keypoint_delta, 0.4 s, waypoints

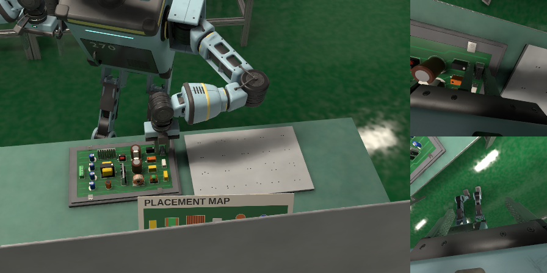R -464 1133 1314, 0 100 0, -98 0 19, 110. L -69 1379 1107, 0 100 0, 99 0 16, 22. Base. Camera 2267, 4 76 65, 100 -6 0

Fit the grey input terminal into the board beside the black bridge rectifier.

R500500500 L545373510 B500500500
